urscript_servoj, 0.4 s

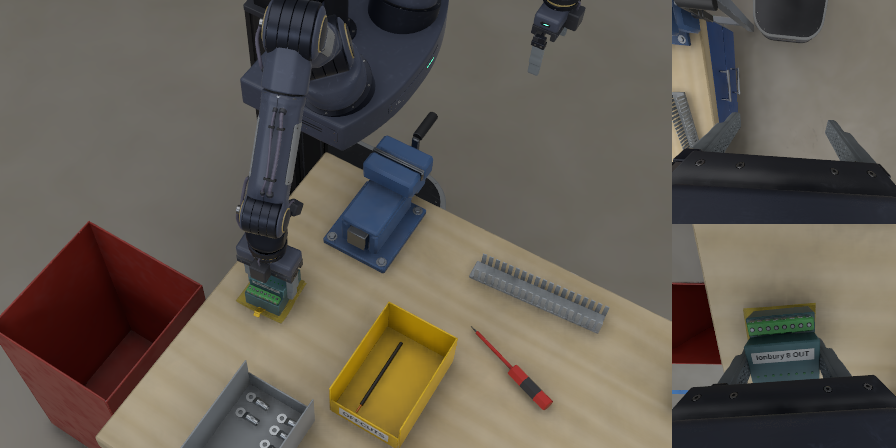R joints 49 23 -25 100 4 40 10, 204 -597 889, 0 0 -100, 99 11 0, 72. L joints -43 34 -10 77 -11 81 37, 446 -7 1127, 0 0 -100, 0 100 0, 110. Torso joints 539. Camera 791 -1293 2411, -30 47 -83, 85 53 -1
servoj([0.8540, 0.3929, -0.4372, 1.7408, 0.0734, 0.7065, 0.1825]) # right
rq_move(89) # right
servoj([-0.7484, 0.5854, -0.1776, 1.3478, -0.1935, 1.4176, 0.6394]) # left
rq_move(0) # left
set_torso([0.539])

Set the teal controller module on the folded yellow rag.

servoj([0.8507, 0.3948, -0.4394, 1.7435, 0.0739, 0.7036, 0.1927]) # right
rq_move(49) # right
